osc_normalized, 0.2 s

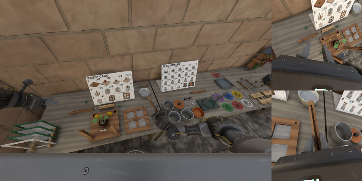R 475 -181 91, 73 -3 -68, 34 -85 40, 21. L 408 496 361, 45 -21 -87, -42 -91 0, 38. Base. Head 0 52. Camera 125 -1 830, 62 0 -79, 0 -100 0

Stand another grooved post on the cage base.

[0.004, 0.161, 0.104, -0.238, 0.010, 0.258, 0.84, 0.000, 0.000, 0.000, 0.000, 0.000, 0.000, 0.30, 0.000, 0.000, 0.000, 0.000, 0.000]
